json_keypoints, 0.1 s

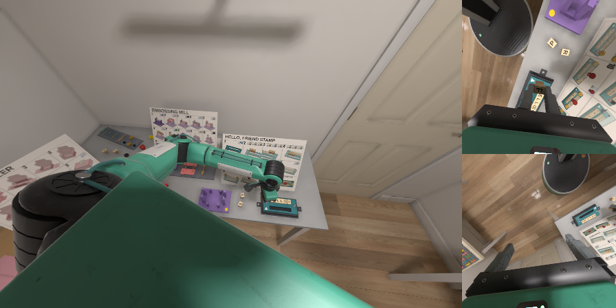R 407 -412 494, 0 0 -100, 0 100 0, 110. L 442 41 144, -1 0 -100, 82 57 -1, 23. Base. Head 29 52. Camera 121 34 822, 54 30 -78, 48 -88 0
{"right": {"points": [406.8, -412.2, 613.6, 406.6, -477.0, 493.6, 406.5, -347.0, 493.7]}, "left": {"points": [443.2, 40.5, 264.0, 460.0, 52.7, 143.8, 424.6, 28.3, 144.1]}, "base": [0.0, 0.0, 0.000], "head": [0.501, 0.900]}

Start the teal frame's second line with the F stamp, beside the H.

{"right": {"points": [407.0, -412.0, 613.7, 406.7, -477.0, 493.6, 406.6, -347.0, 493.7]}, "left": {"points": [453.7, 3.5, 250.1, 463.0, 7.6, 130.1, 445.0, -1.1, 130.1]}, "base": [-0.1, -0.1, 0.000]}
